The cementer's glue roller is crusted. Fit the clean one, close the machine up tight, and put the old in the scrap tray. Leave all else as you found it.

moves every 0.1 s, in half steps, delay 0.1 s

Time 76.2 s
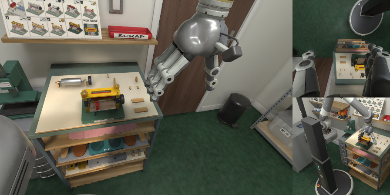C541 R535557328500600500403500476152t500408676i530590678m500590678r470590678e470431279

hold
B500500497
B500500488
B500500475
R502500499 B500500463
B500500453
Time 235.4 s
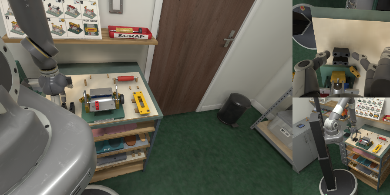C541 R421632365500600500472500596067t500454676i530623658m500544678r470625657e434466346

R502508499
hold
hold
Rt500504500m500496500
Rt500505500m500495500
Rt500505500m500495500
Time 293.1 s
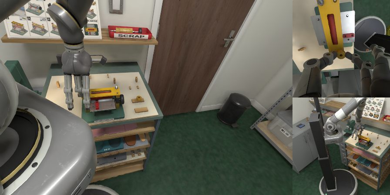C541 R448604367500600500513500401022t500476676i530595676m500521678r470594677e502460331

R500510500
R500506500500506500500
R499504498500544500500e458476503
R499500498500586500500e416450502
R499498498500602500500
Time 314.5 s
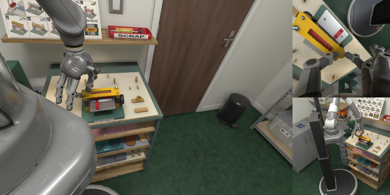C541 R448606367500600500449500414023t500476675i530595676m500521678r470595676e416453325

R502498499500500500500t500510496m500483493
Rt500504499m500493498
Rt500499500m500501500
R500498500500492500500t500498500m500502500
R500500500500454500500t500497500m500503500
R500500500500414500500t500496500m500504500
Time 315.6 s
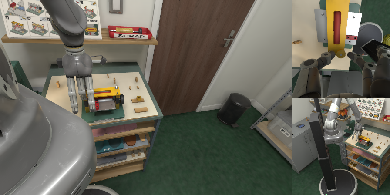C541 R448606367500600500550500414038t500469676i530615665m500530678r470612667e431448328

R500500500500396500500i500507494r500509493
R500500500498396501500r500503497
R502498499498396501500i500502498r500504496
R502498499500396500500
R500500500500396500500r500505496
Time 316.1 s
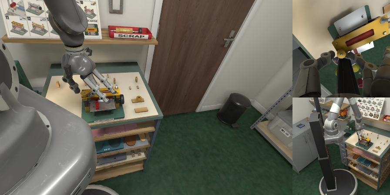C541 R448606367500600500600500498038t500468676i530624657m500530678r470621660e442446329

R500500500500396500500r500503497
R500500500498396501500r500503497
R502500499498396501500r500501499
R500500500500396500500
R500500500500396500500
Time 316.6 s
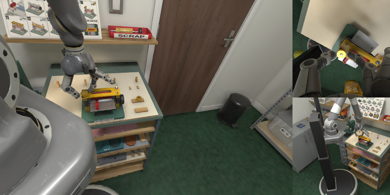C541 R448606367500600500554500584038t500468676i530624657m500530678r470625657e452445330

R500500500498396501500
R502500499498396501500
R502500499500396500500
R500500500500396500500e542504501
R500500500500396500500
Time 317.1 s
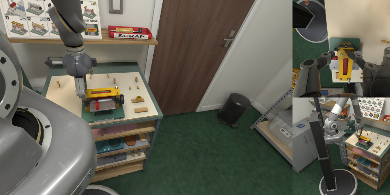C541 R448606367500600500456500590038t500468676i530624657m500530678r470625657e463446331

R501500502500396500500
R500500500500396500500
R500500500500396500500
R502500499500396500500
R500500500500396500500
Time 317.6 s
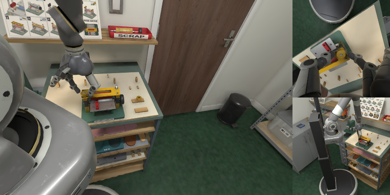C541 R448606367500600500402500520038t500468676i530624657m500530678r470625657e471447332

R500500500500396500500
R500500500500394500500
R500500500500394500500
R500500500500396500500
R500500500500396500500
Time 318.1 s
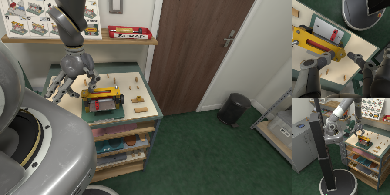C541 R448606367500600500433500426038t500468676i530624657m500530678r470625657e482451332

R500500500500398500500
R500500500500404500500
R500500500500438500500
hold
hold
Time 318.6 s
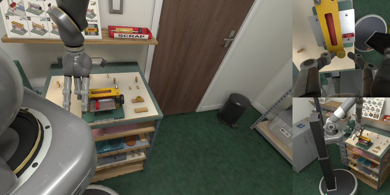C541 R448606367500600500514500401038t500468676i530624657m500530678r470625657e490454333

hold
Rt500503500m500496499
R500500500500500500500t500504500m500494499
Rt500504500m500495500
Rt500504500m500496500
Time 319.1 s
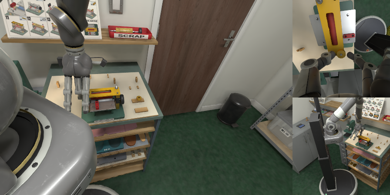C541 R448606367500600500514500401032t500471676i530624657m500526678r470625657e489454333

Rt500504500m500496500
R500500500500508500500t500504500m500499500
R500500500500544500500t500499500m500499500
R500500500500582500500t500505498i500497503m500491497r500497503
R500500500500600500500t500510497i500493506m500482494r500493506
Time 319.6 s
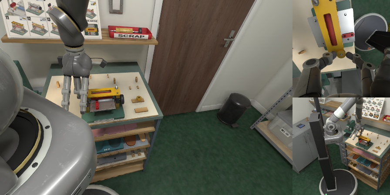C541 R448606367500600500499500400027t500474676i530624657m500525678r470625657e488453333

R500498500500604500500t500514496i500493506m500479492r500493506
R500498500500604500500t500512496i500492506r500492506
R500500500500606500500t500513495i500492506m500479492r500492506
R500500500500606500500i500492506r500492506
R500498500500604500500i500492505r500492505
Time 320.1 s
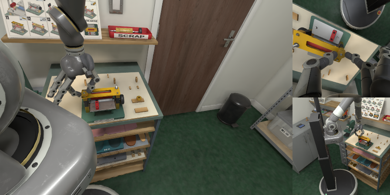C541 R448606367500600500410500456021t500476675i530613666m500521677r470614666e477449332

R500500500500606500500i500492505r500492505
R500500500500606500500i500492505r500492505
R502498499500604500500t500513496i500492505r500492505
R502500499500604500500
R500500500498604501500
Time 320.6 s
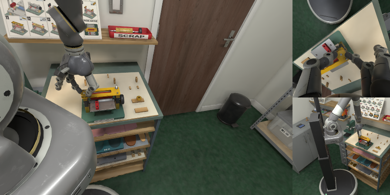C541 R448606367500600500415500553021t500477675i530601674m500521677r470601674e466447332

R500498500500604500500
R502500499500606500500
R502500499500606500500
R500500500500604500500
R500500500500604500500
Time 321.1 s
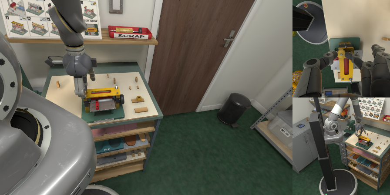C541 R448606368500600500502500600021t500477675i530599675m500521677r470599675e457446331

R500500500502604499500
R499500498502606499500
R499500498500606500500
R500500500500604500500
R500500500500604500500
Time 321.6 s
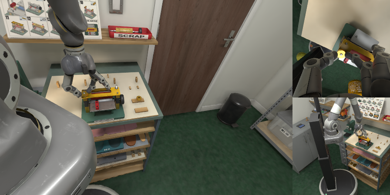C541 R448606368500600500586500551021t500477675i530599675m500521677r470599675e447446330

R500500500500604500500
R500500500502604499500
R500500500502604499500
R500500500500606500500
R500500500500606500500
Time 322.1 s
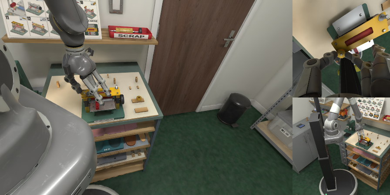C541 R448606367500600500588500453021t500477675i530599675m500521677r470599675e437447328

R500500500499604498500e457508494
R499500498499604498500
R500500500500606500500
R500502500502606499500t500510496i500501499m500484494r500501499
R500504500499604498500t500505498i500502498m500491497r500502498
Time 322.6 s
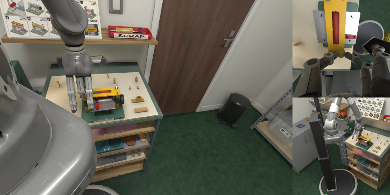C541 R448605367499600500506500400015t500480674i530599675m500518676r470599675e424449326

R498508501500600500500t500501500i500504497m500494499r500504497
R498510504500564500500t500500501i500504497m500493498
R500510503499522498500
Rt500501501i500502499m500491498r500502499
hold
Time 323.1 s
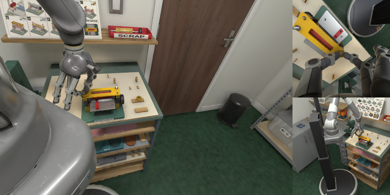C541 R448605367500600500449500414008t500484672i530603672m500516675r470603672e416453324

R501510502500498500500t500502500i500500501m500490497r500499500
Rt500498500i500504498m500495498r500504498
Rt500490502i500513492m500505501r500513492
Rt500485503i500519486m500513502r500516489
R501506502t500483504i500513490m500515503r500515488
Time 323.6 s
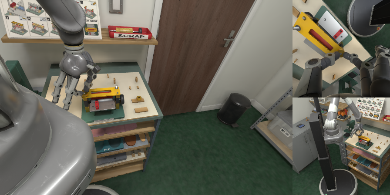C541 R448605367500600500449500414009t500484672i530609669m500515675r470609669e416453324

R504486502500496500500t500481505i500506495m500512502r500510492
R505460503500488500500t500484504i500505496m500505501
R513430503500460500500t500496501m500501500
R522414508500432500500t500501500i500503497
R531428516499410498500t500503499i500503497
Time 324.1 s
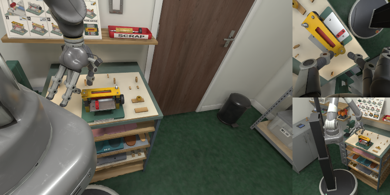C541 R450594368500600501468501405042t500465677i530622659m500530678r470625657e422443316

R535452518497398500500
R536472519497394500500i500504496
R535484518500394500500
R535492518500394500500
R535496518500394500500i500503497
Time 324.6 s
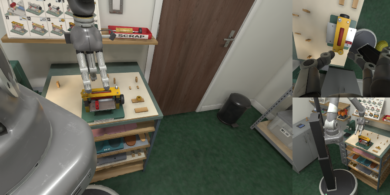C541 R459584373500600500561500421039t500468676i530622660m500530678r470625657e439438315

R535498518500394500500
R535498515500396500500
R534498516500398500500
R532500517500398500500i500503497
R534500516500398500500
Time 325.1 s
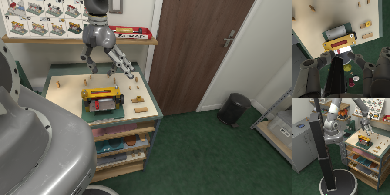C541 R468583378500600500600500500039t500468676i530621660m500530678r470625657e449437318

R534500516501400502500
R534500516500400500500i500503497
R534500516500400500500
R533500515500400500500i500503497
R534500516500400500500i500503497
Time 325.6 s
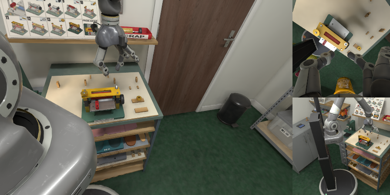C541 R478583383500600500547500588039t500468676i530619662m500530678r470625657e464439321

R534500516500400500500i500503497
R534500516500398500500i500503497
R534500516500400500500i500503497
R534500516500400500500i500504496
R532500517500400500500
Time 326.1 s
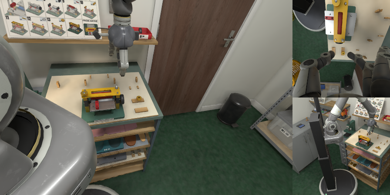C541 R486583387500600500462500592039t500468676i530616664m500530678r470625657e474441322

R532502517500400500500i500506495
R533506515500400500500
R534508516500400500500
R534512516500398500500i500505496
R535520518500396500500i500505496
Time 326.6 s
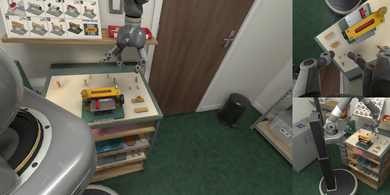C541 R495584391500600500402500520039t500468676i530618663m500530678r470625657e487445323

R535528518500396500500i500505496
R535540518500396500500i500504496
R534556516501396502500
R531576516501402502500
R527592514502416499500
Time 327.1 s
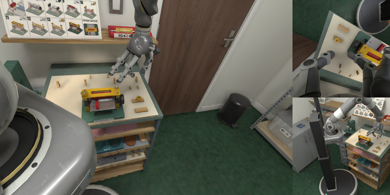C541 R505594396500600499431499428039t500468676i530623658m500530678r470625657e503456326

R519604510502438499500
R511602507503460500500
R505584503503480500500
R503560500502494499500
R500530500
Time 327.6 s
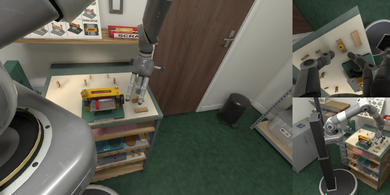C541 R510621399499600499478499403039t500468676i530624657m500530678r470625657e514478336

hold
hold
hold
R500524500
R500546500
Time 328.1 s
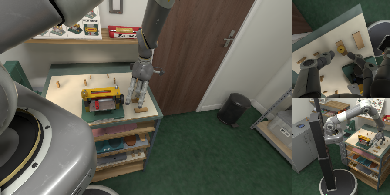C541 R510624399500600500477500403039t500468676i530624657m500530678r470625657e514479338

R500550500
R500540500
R500522500
hold
hold
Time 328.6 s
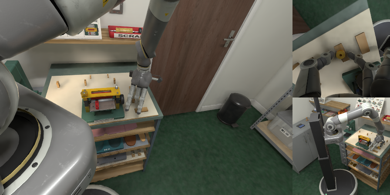C541 R510634399500600500477500403039t500468676i530624657m500530678r470625657e514486341

hold
Rt500505500m500496500
hold
Rt500505500m500496500
Rt500505500m500496500
Rt500505500m500496500
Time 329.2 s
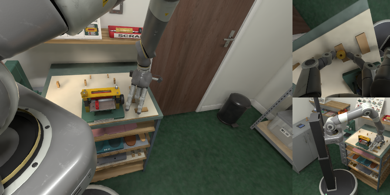C541 R510634399500600500477500403031t500472676i530624657m500526678r470625657e514486341

Rt500501500m500496500
Rt500499500m500499500
Rt500505499i500498502m500493498r500498501
Rt500511496i500494505m500485494r500495505
Rt500516495i500493506m500479492r500493506
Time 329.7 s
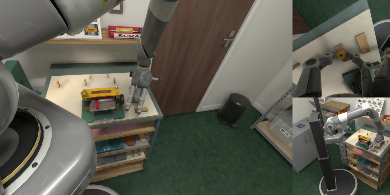C541 R510634399500600500477500403026t500474676i530624657m500523678r470624658e514486341

Rt500514495i500492506r500492506
Rt500514495i500492506r500492506
Ri500492506m500479492r500492506
Ri500492505r500492505
R500498500i500492505r500492505
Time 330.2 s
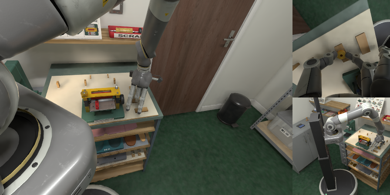C541 R510634399500600500477500403022t500477675i530611667m500522677r470611667e514486341

R499492498i500492505r500492505
R499472498i500492505r500492505
R496450498i500492504r500493504
R485422494500498500500e483436476
R474402490i500496502
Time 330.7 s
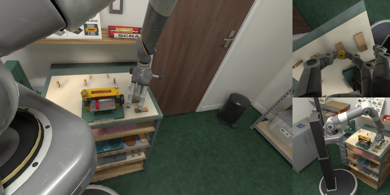C541 R509626399500600500477500403022t500477675i530599674m500522677r470599675e512477337

R469394487500498500500i500497501
R463398484498496501500e491432451
R447412476498496501500e488440453
R429430470498496501500e471444464
R411458464498494501500e461454481
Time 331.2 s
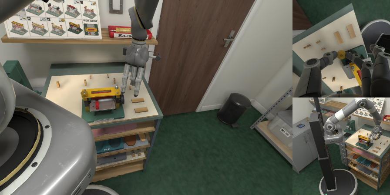C541 R498600394500600501480501402022t500477675i530595676m500522677r470598675e506457325

R406486461497492500500e461468496
R432518471
R462536485498498501500
R485528494
hold
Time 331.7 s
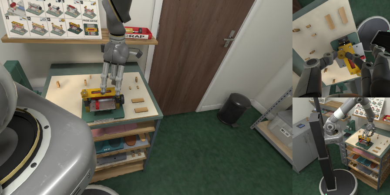C541 R481600386500600500484500401022t500477675i530595676m500522677r470598675e500454327

R500500500
R500500500
hold
hold
R500508500
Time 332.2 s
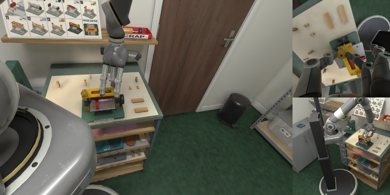C541 R480602386500600500484500401022t500477675i530595676m500522677r470598675e500455328

R501516502
hold
R501506502
hold
hold
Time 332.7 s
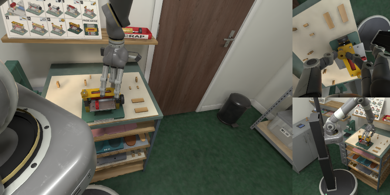C541 R480603386500600500484500401022t500478675i530595676m500522677r470598675e500456329

hold
R501496502
R501488502
R500490500
hold
hold
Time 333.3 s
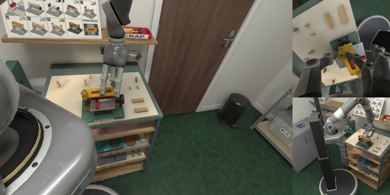C541 R480601387500600500484500401022t500477675i530595676m500522677r470598675e500455328

hold
R501508502
R501516502
R500514500
hold
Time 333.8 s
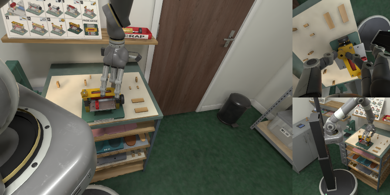C541 R481604387500600500484500401022t500477675i530595676m500522677r470598675e500457329

hold
R502498499
hold
R500504500
R500510500
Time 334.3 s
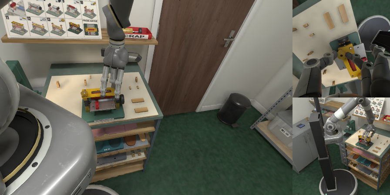C541 R481604387500600500484500401022t500477675i530595676m500522677r470598675e500457329

R500510500
R500508500502506499500
R500504500502544499500
R500500497500586500500
R500500497500604500500
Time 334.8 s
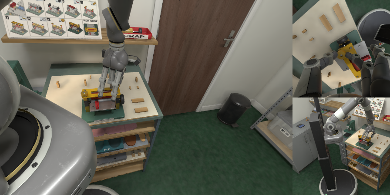C541 R481606387500600500462500408022t500477675i530595676m500522677r470598675e499457331

R499500498500606500500
R499500498500606500500
R499500498500606500500
R499500498500606500500
R499500498502604499500
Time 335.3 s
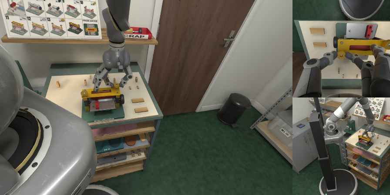C541 R480606386500600500400500495022t500477675i530595676m500522677r470598675e488454333

R499500498500604500500
R499500498500606500500
R500500500500606500500
R500500500500604500500
R500500500500606500500e450498512
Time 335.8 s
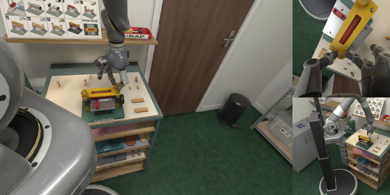C541 R480606386500600501436499577022t500477675i530595676m500522677r470598675e479452335

R500500500499606498500
R498500501499604498500
R500500500500604500500
R500500500500604500500
R500500500500604500500
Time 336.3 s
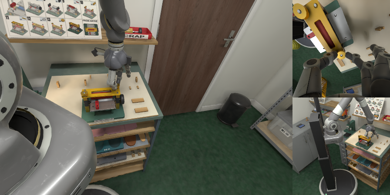C541 R480606387500600500541500591022t500477675i530595676m500522677r470598675e464452338

R500498500500604500500
R500498500500606500500
R500500500500606500500
R502500499500604500500
R502498499500604500500
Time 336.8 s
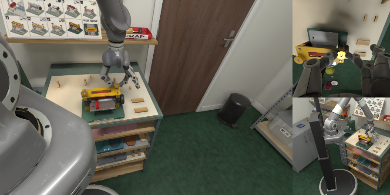C541 R480606387500600500599500512022t500477675i530595676m500522677r470598675e452454340

R502498499500604500500
R502500499500604500500
R502500499500604500500
R502498499502606499500
R502498499502606499500
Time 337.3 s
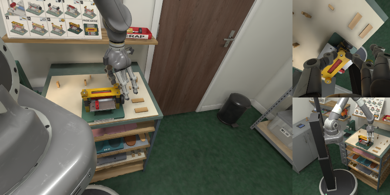C541 R480606387500600500562500422022t500477675i530595676m500522677r470598675e439459342

R500500497500604500500
R502498499500604500500
R500498497500606500500
R500500497500606500500
R500500497500604500500
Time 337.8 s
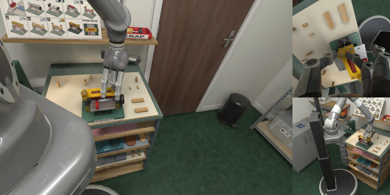C541 R481606387500600500465500406022t500476675i530595676m500522677r470598675e425468344

R500498497500598500500
R500498500500560500500
hold
R500498500500502500500
hold
